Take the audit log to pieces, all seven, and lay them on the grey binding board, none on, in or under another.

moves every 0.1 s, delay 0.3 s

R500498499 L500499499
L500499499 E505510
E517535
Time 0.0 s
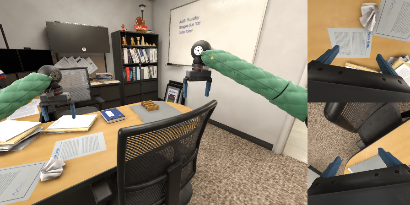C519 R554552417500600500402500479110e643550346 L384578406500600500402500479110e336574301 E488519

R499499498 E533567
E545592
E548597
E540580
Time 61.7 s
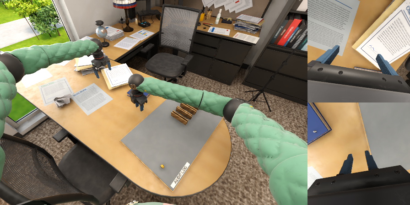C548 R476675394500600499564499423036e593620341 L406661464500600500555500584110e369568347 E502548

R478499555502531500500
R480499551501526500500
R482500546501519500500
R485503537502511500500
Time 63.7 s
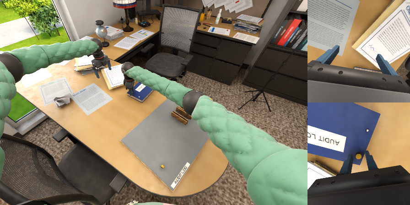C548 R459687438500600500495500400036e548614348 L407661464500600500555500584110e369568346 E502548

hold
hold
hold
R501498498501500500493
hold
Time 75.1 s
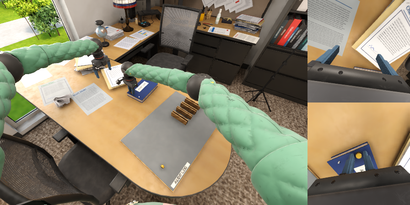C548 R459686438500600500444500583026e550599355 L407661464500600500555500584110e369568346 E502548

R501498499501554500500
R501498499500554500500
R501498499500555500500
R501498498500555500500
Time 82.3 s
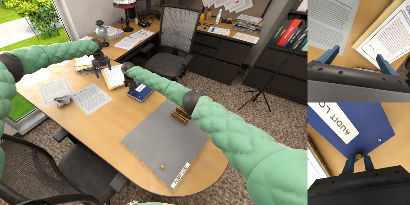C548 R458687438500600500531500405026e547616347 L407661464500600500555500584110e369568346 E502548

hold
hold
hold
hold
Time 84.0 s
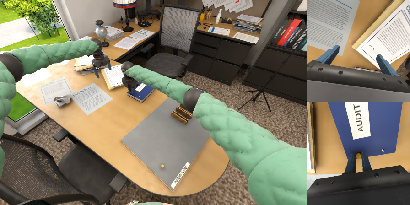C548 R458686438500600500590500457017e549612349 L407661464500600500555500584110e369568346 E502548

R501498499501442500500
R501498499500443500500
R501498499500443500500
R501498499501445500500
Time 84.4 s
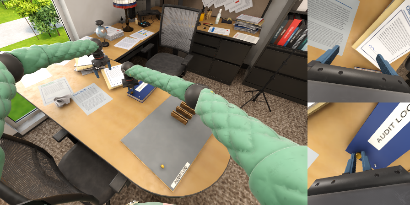C548 R458686438500600500592500539017e550607351 L407661464500600500555500584110e369568346 E502548

R501498499501445500500
R500498498500446500500e483488503
R500498498500447500500e483480506
R501498498500446500500
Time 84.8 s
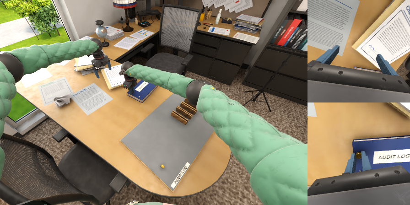C548 R459686438500600500531500595017e550604353 L407661464500600500555500584110e369568346 E502548

R501498499500446500500
R501498499501445500500
R501498499501445500500
R501498499500445500500
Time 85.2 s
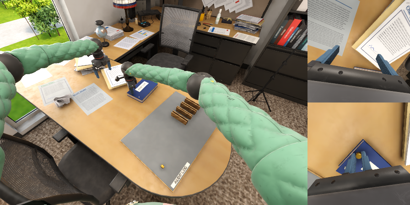C548 R458686438500600500445500583017e551596356 L407661464500600500555500584110e369568346 E502548

R501498498500446499500
R501498498500446499500
R501498498500445500500
R501498499500453500515
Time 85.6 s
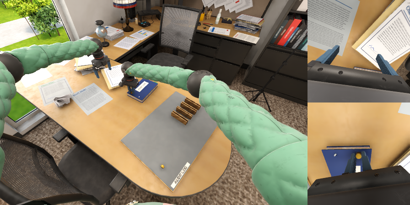C548 R458686438500600500404500527017e551594357 L407661464500600500555500584110e369568346 E502548

R502498499500475500509
R502498499500500500500
R501498499500527500500
R501497498500546500500
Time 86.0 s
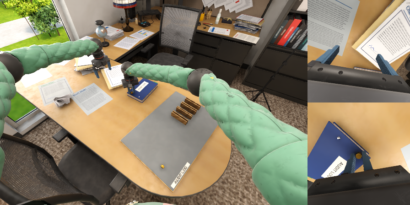C548 R458686438500600500410500456031e550593357 L407661464500600500555500584110e369568346 E502548

R501498498500554500500
R501498499500556500500
R500498498500555500500
R501498498501555500500
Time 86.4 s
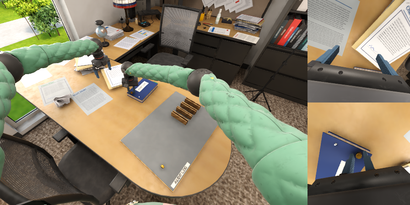C548 R459686438500600500401500510026e551593357 L407661464500600500555500584110e369568346 E502548

R501498499501555500500
R501498499500554500500
R501498498500555501500
R501498499500554501500e485513493
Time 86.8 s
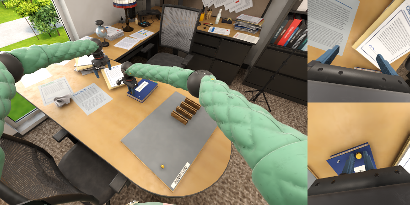C548 R459686438501600501431500573026e551594357 L407661464500600500555500584110e369568346 E502548

R501498499500555500500e481527488
R500499498500556500500e480532485
R502500497500556500500
R502498498501557500500
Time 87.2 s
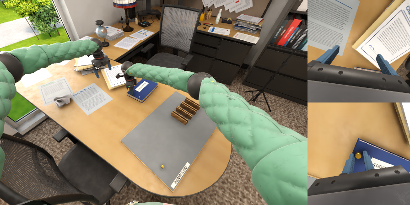C548 R458686439500600500506500600026e551597356 L407661464500600500555500584110e369568346 E502548

R501498499501557500500
R500498499500557500500e479509494
R500498499500556500500
R501499498500558500500
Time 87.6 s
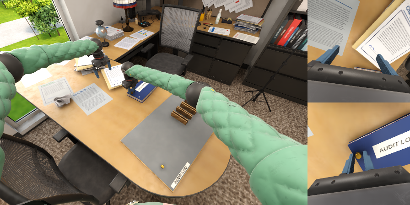C548 R459686438500600500579500562026e550606352 L407661464500600500555500584110e369568346 E502548

R501498499500558500500
R501498498500556500500
R501498498500557500500
R501498499500556500500e480508493
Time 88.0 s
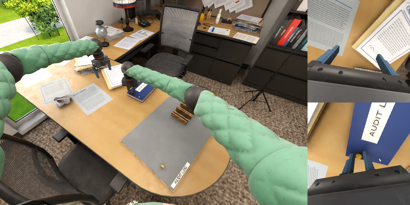C548 R459686438500600500598500482026e549609350 L407661464500600500555500584110e369568346 E502548

R500498499500558500500
R500499498500558500500
R501498499501557500500
R501497499500544500486
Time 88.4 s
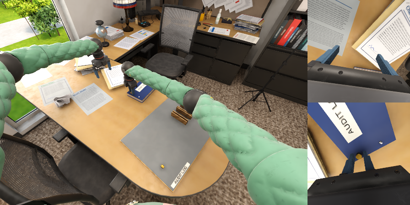C548 R459686439500600500552500414026e548613348 L407661464500600500555500584110e369568346 E502548

R501498498500520500500
R501498499500491500500
R501499499500464500500
R501499499500448500500
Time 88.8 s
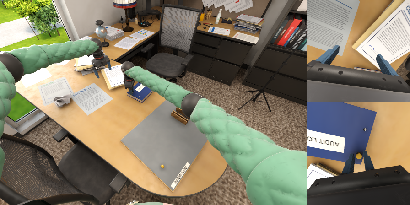C548 R458686438500600500483500401022e547617346 L407661464500600500555500584110e369568346 E502548

R501498499500442500493
R501498499501442500500
R501498499501442500500e487491503
R501498499500443500500
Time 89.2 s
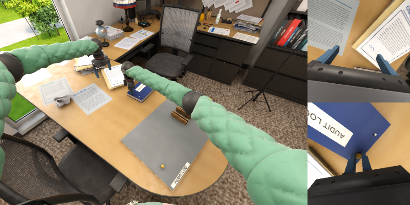C548 R458686439500600500537500407017e547615348 L407661464500600500555500584110e369568347 E502548

R501498499500443500500
R501498499501442500500
R501498499501444500500
R502498499500442500500
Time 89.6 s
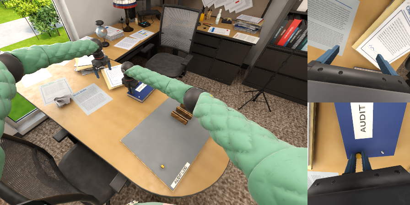C548 R458686438500600500595500468017e548611350 L407661464500600500555500584110e369568346 E502548

R502498499500444500500
R501498499500443500500
R501498499500443500500
R501498499501445500500
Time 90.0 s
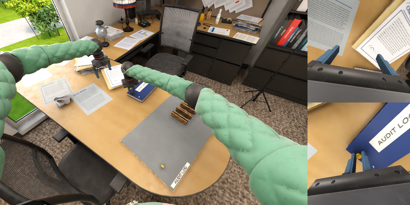C548 R458686438500600500581500558017e550606352 L407661464500600500555500584110e369568346 E502548

R501498499501446500500e486482506
R502498499500445500500e484479507
R502498499500445500500
R501498499500446500500
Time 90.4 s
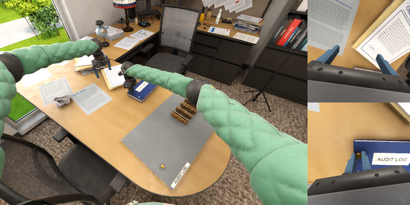C548 R458686438500600500513500599017e551600354 L407661464500600500555500584110e369568346 E502548

R501498499500446499500
R501498499501446500500
R501498499500445500500
R502498499500445500500
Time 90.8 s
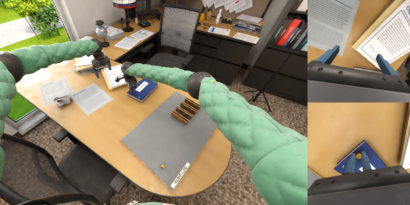C548 R458686438500600500444500583017e551596356 L407661464500600500555500584110e369568346 E502548

R501498499500446500500
R501498499500446500500
R501498498501446500500
R501497498501462500500
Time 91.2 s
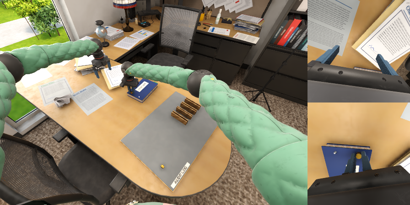C548 R458686438500600500401500517017e551594357 L407661464500600500555500584110e369568346 E502548

R501495499500483500500
hold
hold
hold
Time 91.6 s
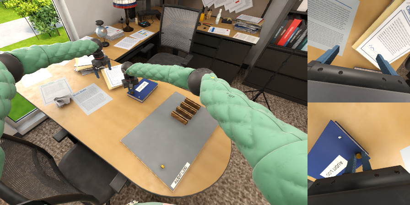C548 R458686438500600501411500454017e551592357 L407661464500600500555500584110e369568346 E502548

R501488498
R503479495
R509475483500501500500
R514477468500503500500
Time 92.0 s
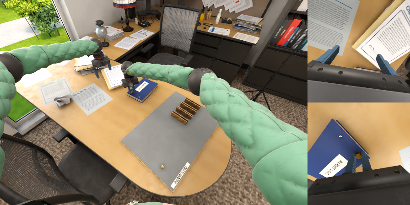C548 R458684438500600500411500454017e552591357 L407661464500600500555500584110e369568346 E502548

R521484455500505500500
R524493447499508500500
R527499441499511500500
R526500441499512500500e540511492
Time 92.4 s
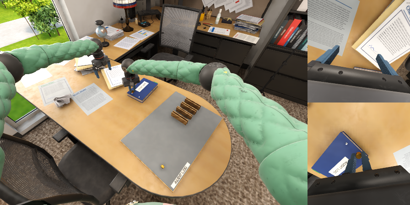C548 R464675427500600502410501457017e568586359 L407661464500600500555500584110e369568346 E502548

R526501441499512500500
R526502440499513500500
R527501439499513500500
R527501439499512500500
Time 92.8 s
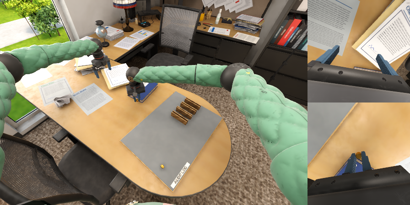C548 R473675405500600502404500471017e584586357 L406660464500600500555500584110e369568346 E502548

R527501440499513500500
R527502440499513500500
R527502439499513500500
R527501441499512500500
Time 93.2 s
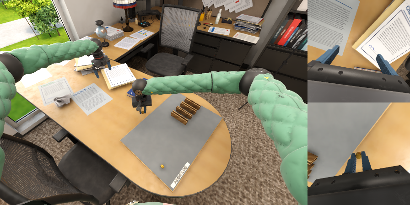C548 R484675380500600502401500489017e602589352 L406660464500600500555500584110e369568346 E502548

R527501440499513500500
R527501441499513500500
R526501441499512500500
R526502441499512500500
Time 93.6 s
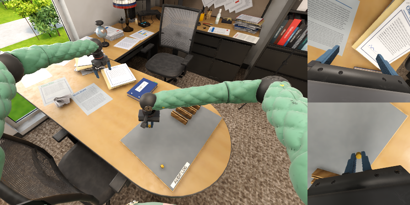C548 R495676355500600501400500508017e616593345 L406660464500600500555500584110e369568347 E502548

R526502441500512499500
R527502440500512499500
R526501442500511500500
R525504445500510500500
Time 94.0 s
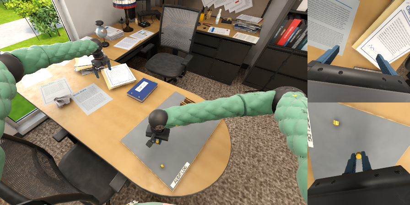C548 R508677327500600501404500529017e631601334 L406660464500600500555500584110e369568347 E502548

R523511451499508500500
R518518461499505500500
R511525475
R504527491
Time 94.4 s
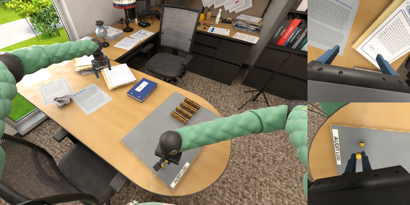C548 R517679307500600501409500541017e638606326 L406660465500600500555500584110e369568347 E502548

R501523499
R500515500500500500519
R500506499
hold
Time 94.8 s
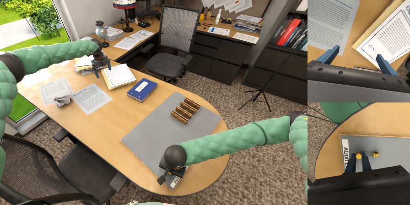C548 R520690299500600500410500544017e642613319 L406661465500600500555500584110e369569348 E502548

hold
hold
hold
hold
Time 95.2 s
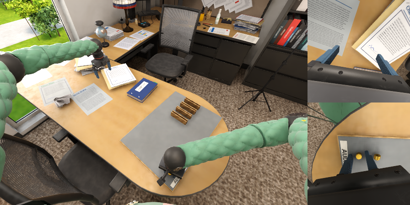C548 R520693299500600500410500544036e642615317 L406661465500600500555500584110e369569348 E502548

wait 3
R501500500
hold
R500500499
hold
hold
R501490499 L503499499
R501479501500500500540 L506500499
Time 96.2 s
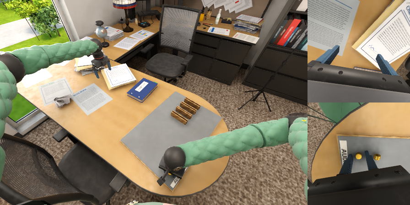C548 R520693299500600500410500544036e642615317 L406661465500600500555500584110e369569348 E502548

R500470509501502500540 L509501499
R499466520500504500540 L511502500
R498472537500510500540e502477512 L514503500
R497483552500516500540e501480511 L517504500
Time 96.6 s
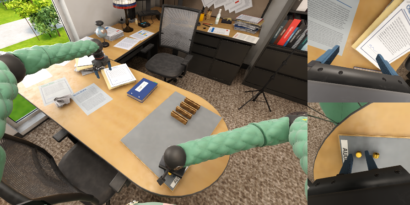C548 R520689299500600500410500544036e642613318 L407661465500600500555500584110e369569348 E502548

R496492558500521500540 L519506501
R496497560500523500540 L520507501
R496498562501524500533 L522506501
R496498562501525500500 L525506501
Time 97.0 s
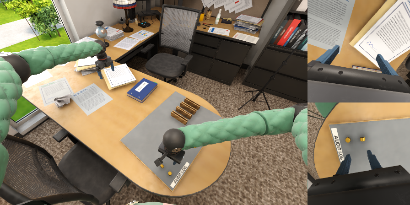C548 R519678318500600500420500560070e643605323 L413664466500600500555500584110e374571350 E502548

R496499561501525501500 L525507501e530510513
R496499562501525501500 L526508501e531510513
R496499561501525500500 L526508501e531512512
R496499561501525500500 L525509501
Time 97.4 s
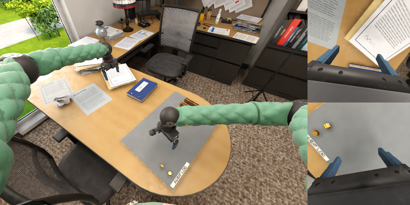C548 R517677341501600500443501582110e640604325 L421667466500600500555500584110e378573352 E502548

R496498563501525500500 L525508500
R496498563501525500500 L524508499
R495498562501525500500 L522508498
R496498563501526500500 L521507498
